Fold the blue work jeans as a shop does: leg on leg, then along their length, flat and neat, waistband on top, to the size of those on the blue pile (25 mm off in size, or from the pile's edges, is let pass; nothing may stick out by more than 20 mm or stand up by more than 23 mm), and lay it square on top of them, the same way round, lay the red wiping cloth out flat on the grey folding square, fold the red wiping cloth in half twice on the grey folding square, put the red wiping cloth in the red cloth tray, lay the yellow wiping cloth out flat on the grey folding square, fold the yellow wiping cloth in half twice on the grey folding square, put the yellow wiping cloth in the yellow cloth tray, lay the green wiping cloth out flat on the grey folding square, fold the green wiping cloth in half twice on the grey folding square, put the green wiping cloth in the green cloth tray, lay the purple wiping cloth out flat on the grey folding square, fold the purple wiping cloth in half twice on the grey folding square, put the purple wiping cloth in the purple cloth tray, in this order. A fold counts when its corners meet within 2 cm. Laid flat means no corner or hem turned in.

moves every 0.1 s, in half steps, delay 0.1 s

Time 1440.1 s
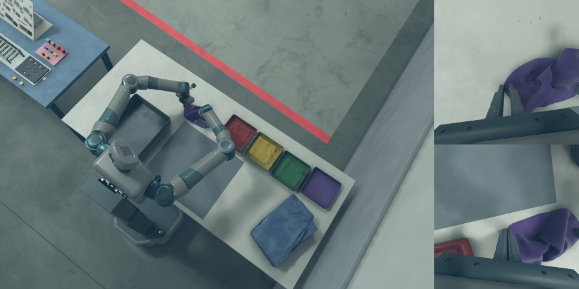C570 R503999482499600501446499584002e532950406 L468999520501600499579498439015e386952510

L501504496500500500500
hold
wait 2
L500504497500500500497
L501504496500500500495
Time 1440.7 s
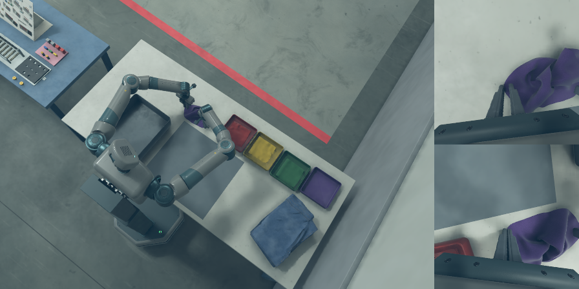C570 R503999482499600501446499584002e532950406 L468999520501600499580499439015e386952509

hold
L501506496500502500497
L503506494
L503506494501500501505
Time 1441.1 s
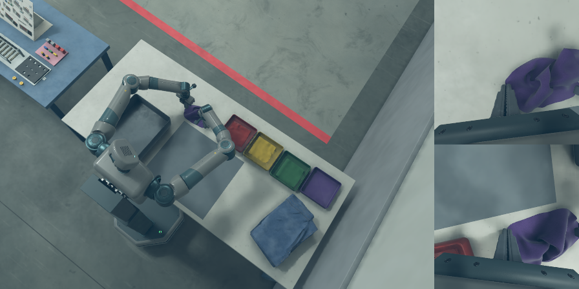C570 R503999482499600501446499584002e532950406 L468999519501600499579498439003e386952509

L504506493
L504506493501500501495
hold
L501506496
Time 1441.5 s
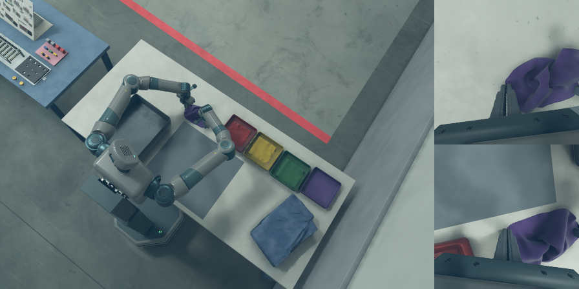C570 R503999482499600501446499584002e532950406 L469999519501600500579499439002e387952509

hold
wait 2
R498502496500502500500 L500500497
R498496496 L500496497499498499500
R500488494501506499500 L499486499500496497500
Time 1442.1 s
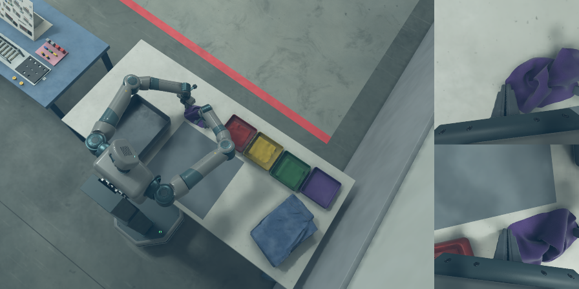C570 R503999482499600501446499584002e532950406 L469999518501600500579499439002e388952509

R500476492504508498500 L497476500500492497500
R500468492506510500500 L496466502500492494500
R498462490507512501500 L496462502500490494500
R500462492507514501500 L496462502498488493500
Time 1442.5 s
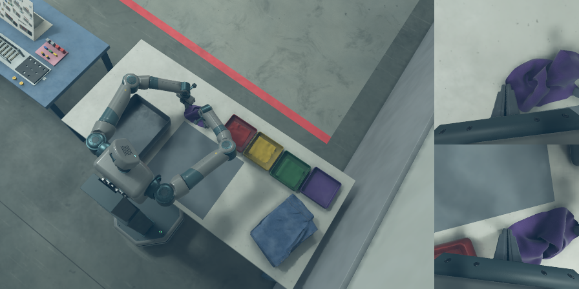C570 R503999482500600503449498586002e533948404 L469999519502600500581498442002e386951510

R501462493507518501500 L494462503498484493500e483482506
R502458491507524504500 L492460503495476493500
R504454490509528505500e519474476 L492454503494472492500
R502452489509532508500 L490452499492466490500
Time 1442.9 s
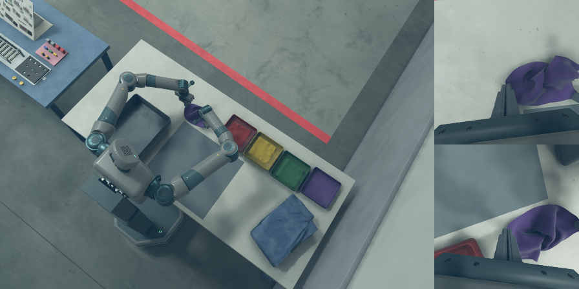C570 R503999480499600506457494590002e536945401 L468999520506600499585495448002e382948511

R505450488510534507500 L490452499492464490500
R504454490510534507500 L490454499492466490500
R504458490509532505500 L492458500492468490500
R502468491507526507500 L494466500494474492500
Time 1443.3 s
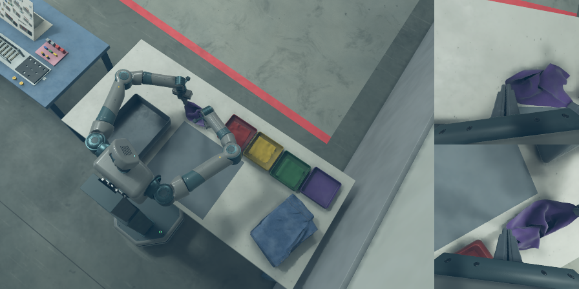C570 R504999479498599512473488596002e539940396 L467999520511599497593489465002e376944513

R501474493506520505500 L494476500495480493500
L496484499497488497500
hold
hold
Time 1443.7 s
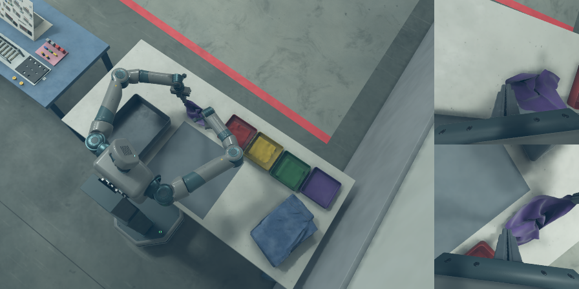C570 R504999478496599516486484598002e541938392 L466999520515599496596484477002e372943514

R499498499500502500500
hold
hold
hold
hold
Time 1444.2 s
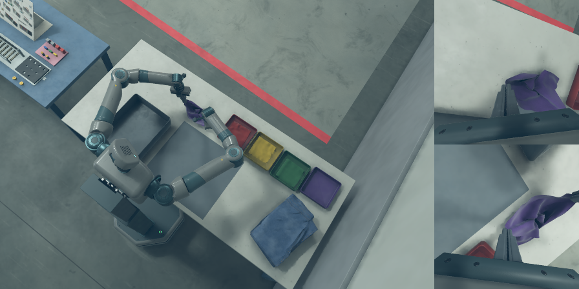C570 R504999478496599516487484598002e541938392 L466999520515599496596484478002e372943514

R500492497501504501500 L499492499499494499500
R503484497503508503500 L500482500497490497500
R504470496503516506500 L499468501494480497500
R505456494505524507500 L497454500493472496500
R505442491506532511500 L497442500491466495500
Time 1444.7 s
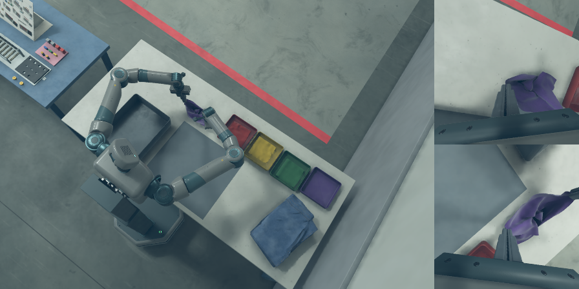C570 R505999478496598518492482598002e542938391 L466999520516599495597483484002e371942514

R505432491508536512500e514470470 L499434501488462495500e485472502
R507426490508538512500 L500428500487460494500
R508426491508538512500 L500428500487462494500
R507430490508536512500 L500430500490466493500
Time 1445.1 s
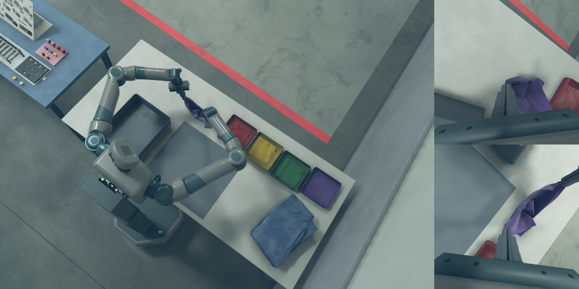C570 R506999477494597522512478597002e545933386 L466999521521598493598480505002e368938514

R507432490508536512500 L500432500491472495500
R504434487508534510500 L503434497493478496500
R505434486508532510500 L506432497496482496500e500470497
R504432484506530508500 L511432497496484496500
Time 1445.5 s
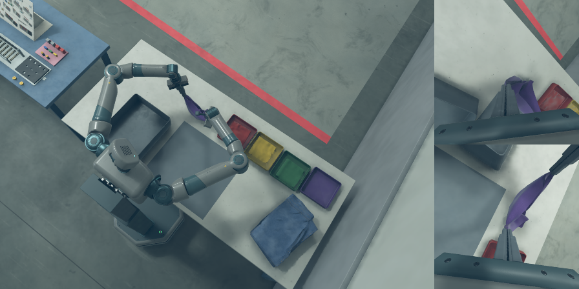C570 R507999475493596528532476592002e547929380 L467999521524597492595478520002e365933514

R503432481506530508500e508468467 L514432497496486496500
R503432481507530507500 L517432496496488496500
R503434479507530507500 L518434498497488497500
R505436480507528507500 L521434498497488497500
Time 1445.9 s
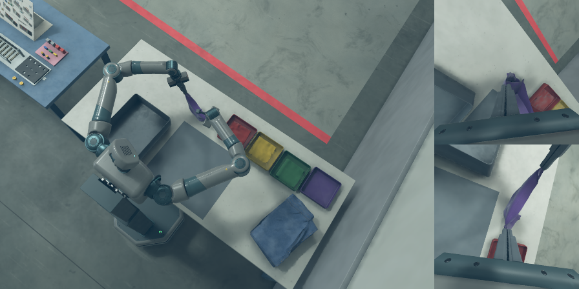C570 R508992473494594533547474584002e548924375 L469993521527596491593476528002e366928514

R506436478507526507500 L524436497497490497500
R509436481506526505500 L525436496498494496500
R512436481506526503500 L528436496501500496500
R512436481506524500500e496464478 L531434499501504496500e535470489
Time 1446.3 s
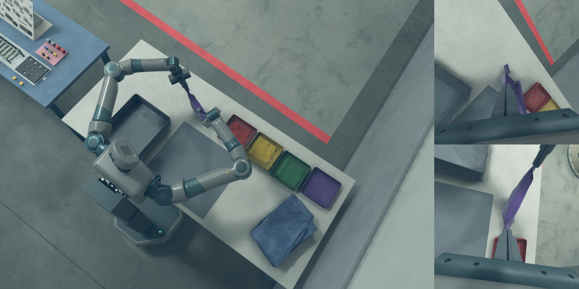C570 R509983470496593537560472575002e549920369 L473983521529595491591475533002e368924513

R513434480504524498500 L535434500501508496500
R513436477504524498500 L540434498501508496500
R514438475504522498500 L544436494503508494500
R514442475504522498500 L545442492504506496500
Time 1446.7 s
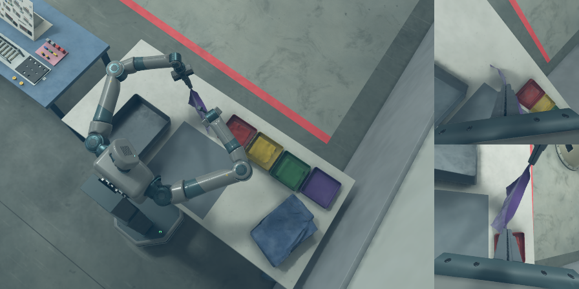C570 R511973467501592540569470566002e549914365 L478973521530595490592473529002e373919511

R514446475504522498500 L548446492504506496500
R514456475504522498500 L548458492504506496500
R516466474503520497500 L548468492503508494500
R514478472503520497500 L548478492503510494500
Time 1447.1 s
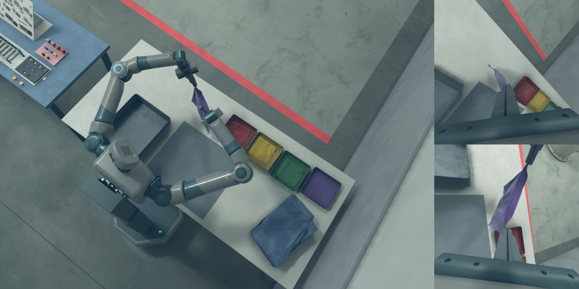C570 R514965463507591542576468557002e549910361 L486965520532594491592471525002e381916508

R516484471501520496500 L551484492501514496500
R517490469503520494500 L555488488503516497500
R518492468503520494500 L559492483504518496500e567500474
R520494467503520494500 L560492479504518496500
